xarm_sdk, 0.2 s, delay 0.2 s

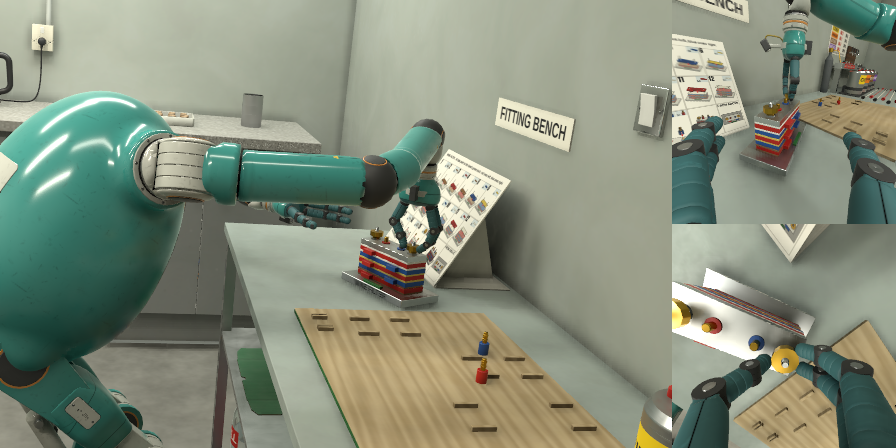R 636 -206 130, 0 0 -100, 52 -86 1, 25, tips 0 -22 145, 12 20 146, -12 20 146. L 556 10 129, 42 -90 -9, -91 -42 0, 126, tips 0 75 145, 12 -74 147, -12 -74 147. Base. Camera -487 -1551 583, 55 80 -24, 84 -54 11
right.set_servo_cartesian([636.5, -205.5, 129.7, 179.7, -0.1, 31.0])
right.set_gripper_position(168)
right.move_thumb(0.0, -21.8, 145.4)
right.move_index(11.5, 20.5, 146.3)
right.move_middle(-11.5, 20.0, 146.4)
left.set_servo_cartesian([555.6, 9.6, 128.9, -178.5, -84.8, -66.6])
left.set_gripper_position(850)
left.move_thumb(0.0, 75.1, 145.5)
left.move_index(11.5, -74.1, 146.5)
left.move_middle(-11.5, -74.1, 146.5)
base.move(0.0, 0.0, 0.0)

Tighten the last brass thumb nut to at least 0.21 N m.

right.set_servo_cartesian([636.5, -205.5, 130.2, 179.7, -0.1, 31.0])
right.set_gripper_position(236)
right.move_thumb(0.0, -27.1, 145.5)
right.move_index(11.5, 25.8, 146.3)
right.move_middle(-11.5, 25.2, 146.3)
base.move(-0.1, -0.1, 0.0)
